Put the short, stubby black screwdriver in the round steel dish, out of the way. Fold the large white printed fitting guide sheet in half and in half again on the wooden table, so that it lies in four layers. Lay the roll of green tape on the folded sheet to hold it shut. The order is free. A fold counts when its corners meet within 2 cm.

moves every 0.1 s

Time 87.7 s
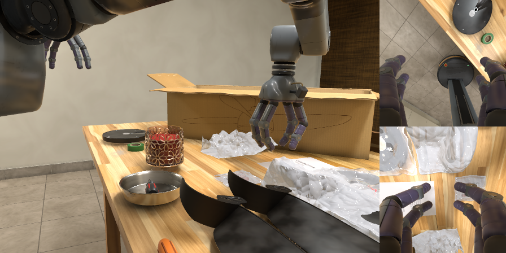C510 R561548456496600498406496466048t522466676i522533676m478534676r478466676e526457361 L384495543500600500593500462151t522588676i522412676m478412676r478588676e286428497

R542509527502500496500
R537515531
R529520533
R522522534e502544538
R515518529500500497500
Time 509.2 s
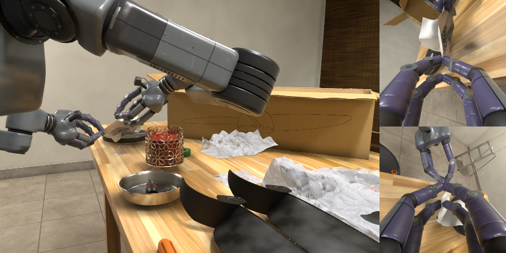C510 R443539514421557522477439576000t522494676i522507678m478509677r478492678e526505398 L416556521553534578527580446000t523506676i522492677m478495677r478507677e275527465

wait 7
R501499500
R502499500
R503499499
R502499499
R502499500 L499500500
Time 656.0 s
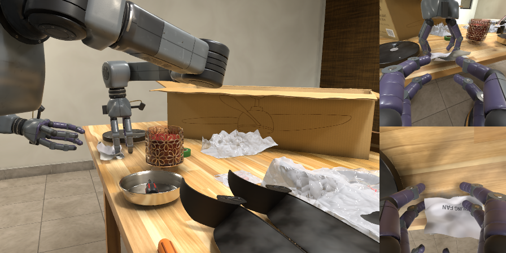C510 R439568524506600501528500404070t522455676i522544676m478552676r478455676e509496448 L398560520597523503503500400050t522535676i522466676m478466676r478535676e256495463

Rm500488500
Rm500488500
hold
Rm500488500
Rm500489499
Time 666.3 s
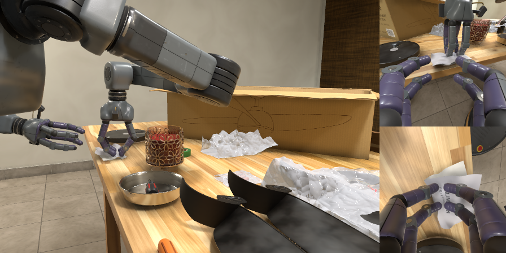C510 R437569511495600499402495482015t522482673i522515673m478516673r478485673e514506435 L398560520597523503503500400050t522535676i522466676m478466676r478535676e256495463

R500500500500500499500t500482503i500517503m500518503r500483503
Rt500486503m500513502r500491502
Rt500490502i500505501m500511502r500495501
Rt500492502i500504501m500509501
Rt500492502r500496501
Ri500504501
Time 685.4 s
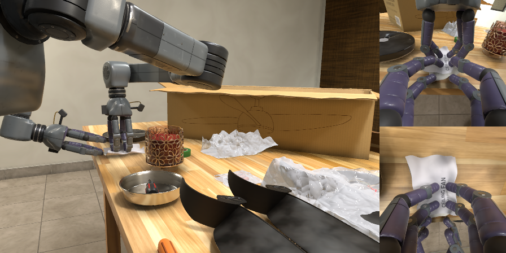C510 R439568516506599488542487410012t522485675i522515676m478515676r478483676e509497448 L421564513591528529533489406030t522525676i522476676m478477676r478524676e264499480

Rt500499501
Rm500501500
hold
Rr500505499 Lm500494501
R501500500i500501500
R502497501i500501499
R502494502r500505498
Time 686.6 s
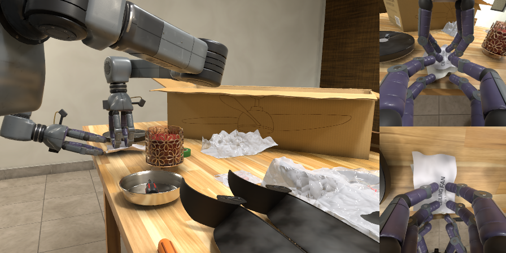C510 R440563518506599488542486410012t522483676i522515675m478516676r478484676e509495449 L421564513592528529533489406030t522525676i522476676m478475676r478524676e264499480

R502496505498501499500t500497500i500509502m500504500r500496500
R502496505497501499500t500499499i500507501m500501500r500499500
R502496505498501499500t500496499i500508500m500504500r500495500
R501496505498501499500t500499500i500500499m500501500r500498500
R501495506498501499500t500495500i500503500m500505500r500494500
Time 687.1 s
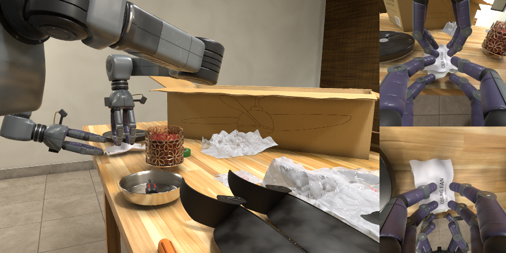C510 R441561521507598483540482410025t522479676i522523676m478520676r478479676e506494452 L421564513591528529533489406030t522525676i522476676m478474676r478524676e264499480

R501496506498501499500i500501500m500504500r500496500 Lm500497501
R501498503
R500499501i500501500
hold
Lm500497501
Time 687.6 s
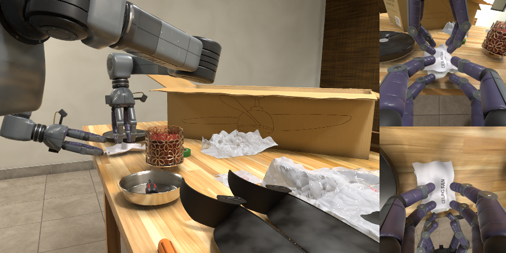C510 R441560522508598482539480410030t522476676i522525676m478524676r478476676e505494454 L421564513591528529533489406030t522525676i522476676m478474676r478524676e264499480

hold
Lm500498500
Rt500501500i500498500m500499500r500502500
R499501497504502500500t500502500i500496499m500496499r500504499
R499501493509503500500t500501500i500499500m500499500r500501500
R499501490511504501500t500502499i500496499m500496499r500503499 Lm500498501
R498501490512504502500t500507498i500489497m500489497r500511497
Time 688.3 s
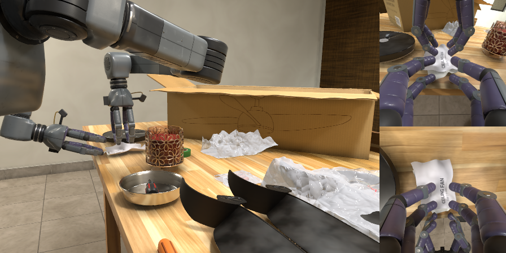C510 R441560520507599492535490407026t522477676i522522676m478522676r478478676e510494449 L421564513591528529533489406030t522525676i522476676m478475676r478524676e264499480

R498502490512504501500t500503500i500497500m500497500r500503500
R499502490512504501500t500504499i500493498m500493498r500507498
R498502490512504502500t500497502i500503502m500503502r500497502
R498502490512505502500t500501500i500498500m500498500r500502500 Lm500499500
R499502490512505501500t500506498i500491497m500491497r500509497
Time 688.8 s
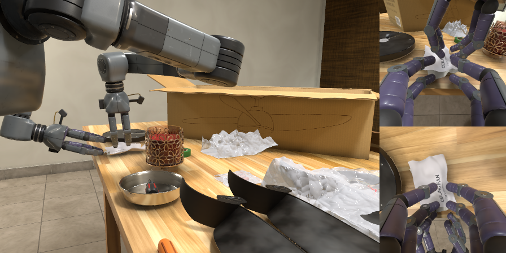C510 R439561515504599516527514405017t522481676i522516675m478516675r478483675e518495437 L421564513591528529533489406030t522525676i522476676m478475676r478524676e264499480

R498502490512504501500t500504500i500499501m500499501r500501501
R498503493509502501500t500504499i500494498m500494498r500506498
R500505498t500496502i500505503m500505503r500495503
R500507500t500501500i500498500m500498500r500502500
R500507500t500498501i500504502m500504502r500496502
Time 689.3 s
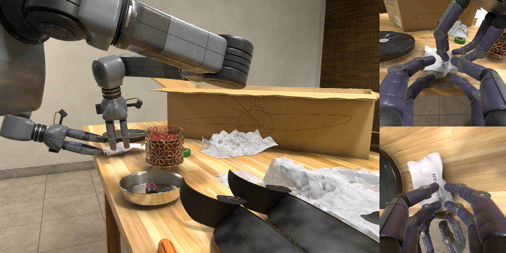C510 R439563513504596528523526406010t522484675i522513675m478513675r478487675e521496431 L421564513591528529533489406030t522525676i522476676m478475676r478524676e264499480

R500506500t500501501m500503501
R500506500
R500507500
R500506501i500501500
R500504501
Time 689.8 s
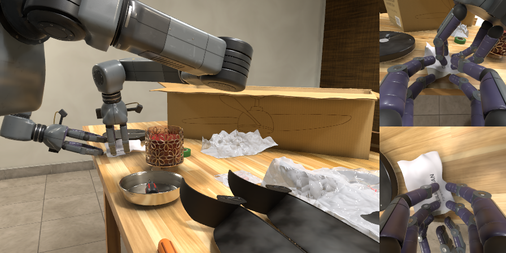C510 R439567513504596528524526406011t522485676i522515676m478515676r478485676e521497430 L421564513591528529533489406030t522525676i522476676m478475676r478524676e264499480

R500502500 Lm500499501
hold
hold
hold
R501501499m500502501
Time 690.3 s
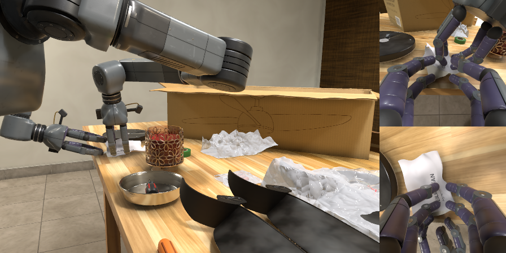C510 R439567513504596528524526406012t522485676i522515676m478515675r478485676e520497430 L421564513591528529533489406030t522525676i522476676m478475676r478524676e264499480

R501501498
R502501498
R502501497m500503501
R502501497
R503501497m500504501 Lm500499500
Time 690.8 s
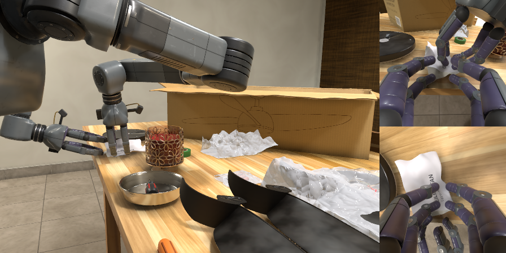C510 R440567512504596528524526406012t522485676i522515676m478514675r478485676e521497429 L421564513591528529533489406030t522525676i522476676m478475676r478524676e264499480

Rm500505502
R502501498
R502501497m500506502
R503501497
R503501498m500507502
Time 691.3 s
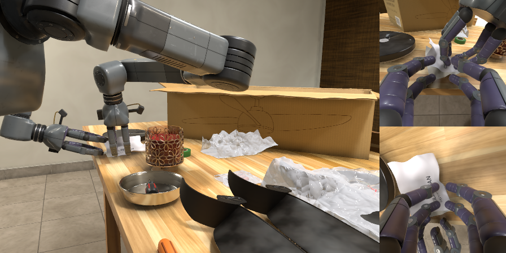C510 R441567510504596528523526406012t522485676i522515676m478513675r478485676e522496427 L421564513591528529533489406030t522525676i522476676m478476676r478524676e264499480

R502501498
R502501497m500508503 Lm500499499
R503501497
Rm500508503 Lm500499500
Rm500509503
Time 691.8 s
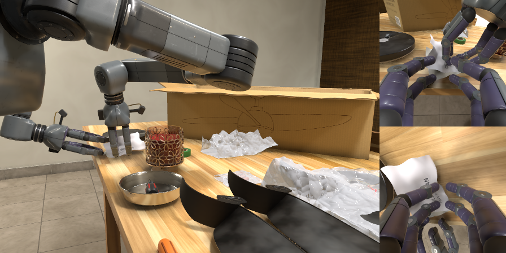C510 R442567509504596528523526406012t522485676i522515676m478514675r478485676e523496426 L421564513591528529533489406030t522525676i522476676m478477675r478524676e264499480

hold
Lm500497501
Rm500509503
Rm500510503
Lm500496501
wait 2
R501502499500500499500m500510504
R501503499500500498500m500511504
R501503498500500498500 Lm500495502
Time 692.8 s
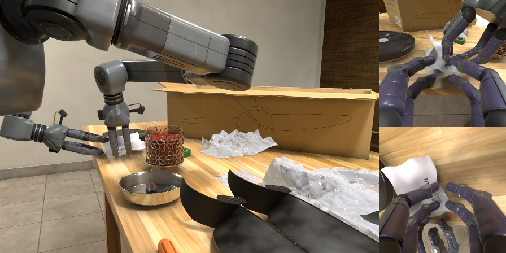C510 R442567509505596528523526406012t522485676i522515676m478514675r478485676e523496426 L421564513591528529533489406030t522525676i522476676m478476675r478524676e264499480

R502503498
R502503497m500512504
R503503497m500513504
hold
R503503498m500514504 Lm500495501
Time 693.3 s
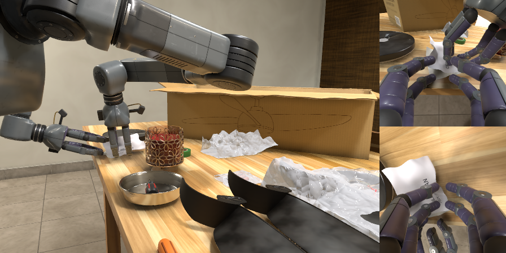C510 R442567508505596529523527407012t522485676i522515676m478514675r478485676e523496425 L421564513592528529533489406030t522525676i522476676m478476676r478524676e264499480

R503503497
R503503497
Rm500515505
hold
Rm500516505 Lm500494501
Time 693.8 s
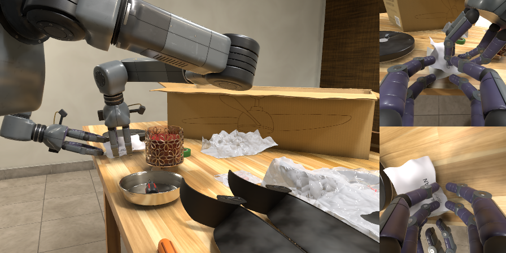C510 R442567508505596529523527407012t522485676i522515676m478514675r478484676e523496425 L421564513592528529533489406030t522525676i522476676m478476676r478524676e264499480

hold
hold
R502503500495500499500m500517505
R502504501491500499500
R501504502490499499500 Lm500494501
R501505502490499499500m500517505
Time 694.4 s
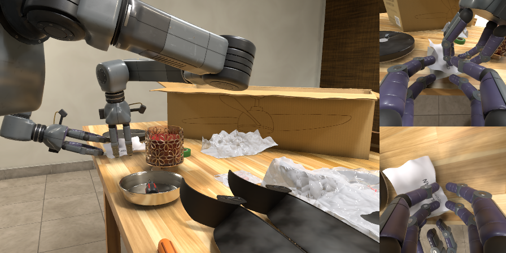C510 R442567508505598519524517404012t522485676i522515676m478514676r478484676e521496429 L421564513592528529533489406030t522525676i522476676m478476676r478524676e264499480

R501505501489500499500m500518505
R501505501489499499500
R501506502490499499500
R501506501491499499500
R501505500494499499500t500499500m500518505
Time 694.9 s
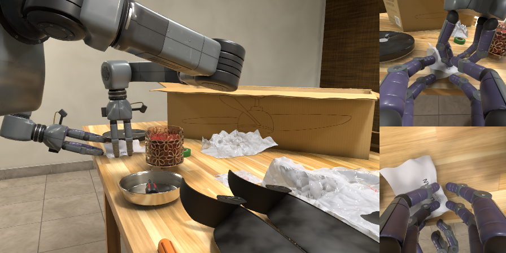C510 R442568509505600501524499403011t522485676i522515676m478517676r478484676e517497437 L421564513592528529533489406030t522525676i522476676m478476676r478524676e264499480

R501505499m500516504
Rm500513503 Lm500494501
Rm500512503
Rm500510503 Lm500494501
Rm500508503
Rt499499500
Rm500506502
R501505499m500505502r500502500
R501502500500500500500m500504502
R502498502500499501500
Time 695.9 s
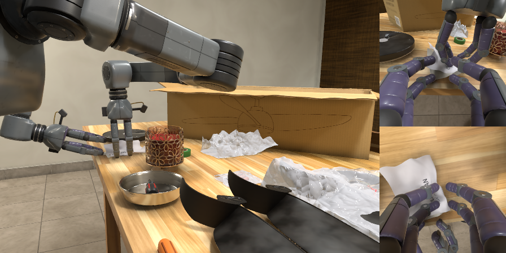C510 R442568509505600499524497403012t521484676i522515676m478521678r478484676e517497437 L421564513592528529533489406030t522525676i522476676m478475676r478524676e264499480

R502494503501499502500m500502501r500502499
R501491503501499503500t501500500m500498499
R501490503501499502500m500493498r500499500
R501491504501499502500t501498500i500502500m500495497r500496500
R500493508499498501500t500498500m500497498 Lm500496501
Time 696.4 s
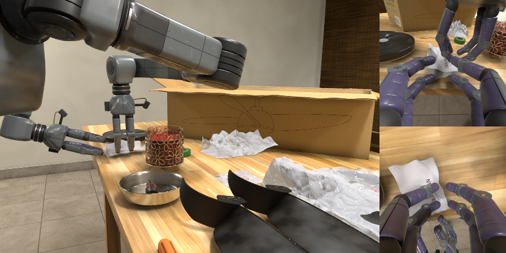C510 R443563510501600500526500404013t522484676i522516676m478519677r478485676e518496436 L421564513591528529533489406030t522525676i522476676m478474676r478524676e264499480

R500494512497497500500t500496500i500504500m500501499r500495500
R499495513496497499500m500502500 Lm500497501
R499495513495497498500t500496500i500505500m500504500r500496500
R499495513495496498500
R498495513496496499500t500496500i500505500m500504500r500496500 Lm500497501
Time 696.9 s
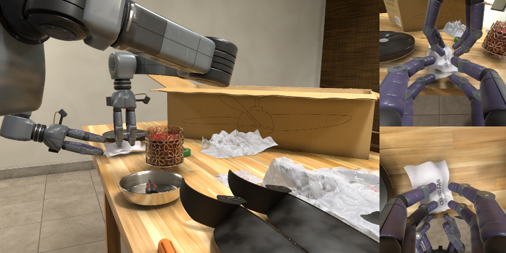C510 R443560517503600492532492406024t522478676i522521676m478521676r478479676e513495444 L421564513591528529533489406030t522525676i522476676m478474676r478524676e264499480

R498496513496497499500m500503500
R499496512496497498500 Lm500498501
hold
R500499502m500501500
hold
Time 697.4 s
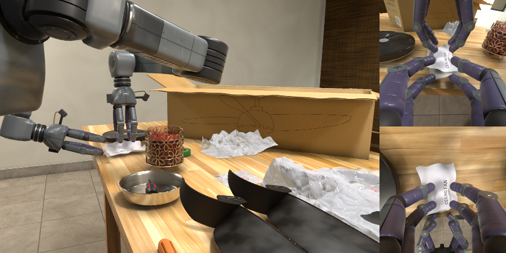C510 R442559521505599487536486408030t522476676i522525676m478524676r478476676e509494450 L421564513591528529533489406030t522525676i522476676m478475676r478524676e264499480

hold
Lm500498501
hold
R500501500t500499500i500501500m500501500r500499500
R498502498500498503500
R495503496500495507500t500498500i500502500m500502500r500498500
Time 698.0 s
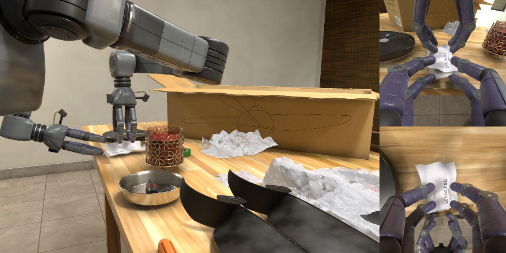C510 R441559520502599487539487409031t522475676i522525676m478525676r478475676e509494449 L421564513591528529533489406030t522525676i522476676m478475676r478524676e264499480

R495504495501494508500r500498500
R495504495501494508500t500498500i500502500m500502500r500497500
R494504495501494508500r500498500
R495504496500495507500 Lm500498500
R497505497500497505500
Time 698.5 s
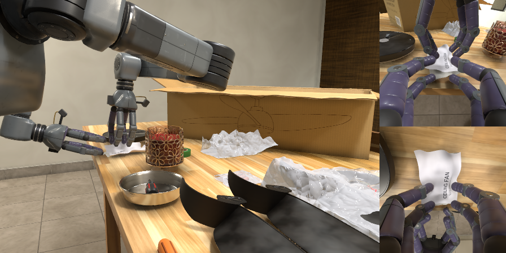C510 R438561518490599488549495413035t522473676i522527676m478527676r478472676e512497444 L421564513591528529533489406030t522525676i522476676m478475676r478524676e264499480

R499505499501499502500 Lm500499500
R500505500502500501500
R500505500
R501505500501501501500
R501506500501501501500
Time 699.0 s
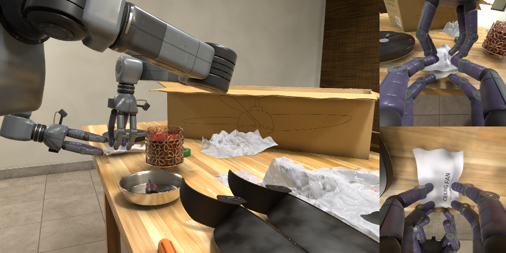C510 R438564518488599491549498413035t522473676i522527676m478527676r478472676e513499442 L421564513591528529533489406030t522525676i522476676m478475676r478524676e264499480

R500506500501500501500
R500505500502500501500
R500505500
R500506499501500501500
R500506500501500501500
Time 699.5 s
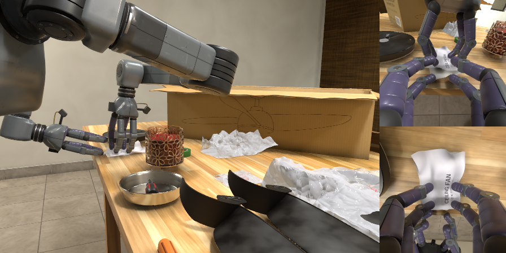C510 R438567518486599493549501413036t522473676i522527676m478527676r478472676e514500440 L421564513591528529533489406030t522525676i522476676m478475676r478524676e264499480

R501505500 Lm500499501
R501504500501500500500
hold
Rt500499500
hold
R500503500
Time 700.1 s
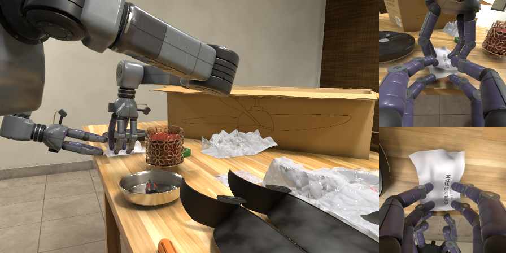C510 R438567518486599494549502413036t522472676i522527675m478527676r478472676e514500439 L421564513591528529533489406030t522525676i522476676m478475676r478524676e264499480

R500503500500500501500i500501501 Lm500499500
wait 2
Ri500502501m500501500r500499500
R500504500i500503501
Rt500498500i500505501m500503500r500498500
Rm500502500r500498500
Rt500496500i500507502m500503500r500497500
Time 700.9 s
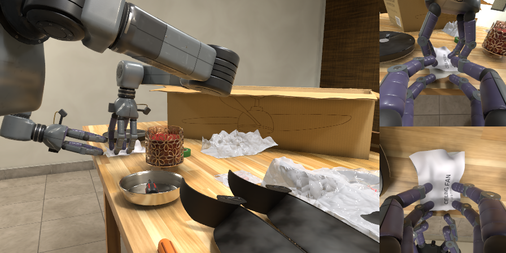C510 R438567518486599494549502413038t522470676i522528675m478530676r478470676e514500439 L421564513591528529533489406030t522525676i522476676m478475676r478524676e264499480

Ri500508502
Rt500495500i500510502m500503500r500497500
Ri500511502
R501504499t500495500i500513502m500503500r500497500
Ri500514503
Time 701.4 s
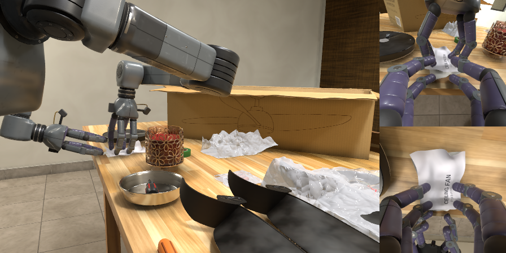C510 R438568518486599494549502413044t522466675i522529675m478533676r478467676e514500439 L421564513591528529533489406030t522525676i522476676m478475676r478524676e264499480

Rt500494501i500517503m500503500r500497500 Lm500499500
Ri500517503
Ri500520502m500503500r500497500
Rt499500500i500519502 Lm500499500
Ri500520502
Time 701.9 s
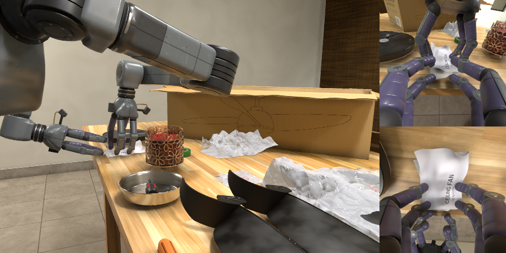C510 R438567518486599495549502413053t522463676i522535675m478537676r478463676e514500439 L421564513591528529533489406030t522525676i522476676m478476676r478524676e264499480

Ri500519502
Rt500499500 Lm500499500
Ri500518502
Rt501498500i500518502
Ri500518502
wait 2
